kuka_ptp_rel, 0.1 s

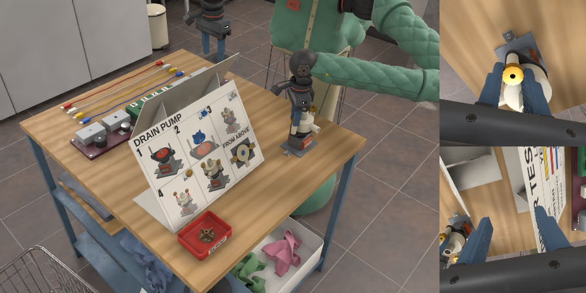R joints 117 31 -105 103 -68 85 -102, 734 -39 331, 0 0 -100, -18 -98 0, 55. L joints 76 55 -74 120 85 -98 14, 665 242 143, 0 0 -100, -76 -65 0, 25. Torso joints 695. Base. Camera 1681 645 948, -62 -43 -65, -57 82 0

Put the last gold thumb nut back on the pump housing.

L: PTP_REL {A1 0.22, A2 0.02, A3 -0.25, A4 -0.02, A5 0.09, A6 0.09, A7 -12.10}
L: GRIP(18.6)
